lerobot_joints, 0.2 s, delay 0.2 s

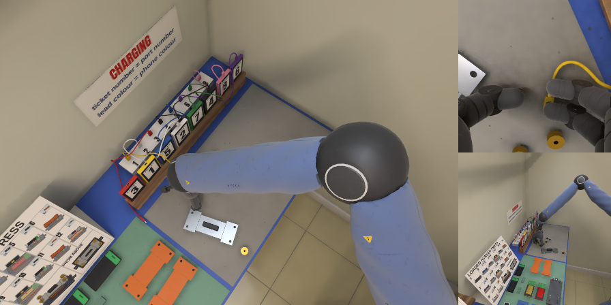R joints -21 126 -32 96 -31 28 -170, 501 -879 831, 0 0 -100, 15 -99 0, 23, tips 0 -23 159, 15 23 160, -15 22 160. Torso joints 596. Base. Camera 427 -610 1880, -8 -35 -94, -98 19 1
{"j1.pos": -20.8, "j2.pos": 126.4, "j3.pos": -32.2, "j4.pos": 95.8, "j5.pos": -30.7, "j6.pos": 28.1, "j7.pos": -170.2, "grip.pos": 15, "thumb_x.pos": 0.0, "thumb_y.pos": -23.5, "thumb_z.pos": 158.9, "index_x.pos": 15.2, "index_y.pos": 22.5, "index_z.pos": 159.9, "middle_x.pos": -15.2, "middle_y.pos": 21.7, "middle_z.pos": 159.7, "t1.pos": 595.8, "forward.pos": 0.0, "left.pos": 0.0, "turn_left.pos": 0.0}

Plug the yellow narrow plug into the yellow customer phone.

{"j1.pos": -22.1, "j2.pos": 128.5, "j3.pos": -33.9, "j4.pos": 95.2, "j5.pos": -27.0, "j6.pos": 30.0, "j7.pos": -168.8, "grip.pos": 9, "thumb_x.pos": 0.0, "thumb_y.pos": -18.3, "thumb_z.pos": 156.7, "index_x.pos": 15.2, "index_y.pos": 18.4, "index_z.pos": 158.9, "middle_x.pos": -15.2, "middle_y.pos": 17.8, "middle_z.pos": 159.0, "t1.pos": 595.7, "forward.pos": -0.1, "left.pos": 0.0, "turn_left.pos": 0.0}
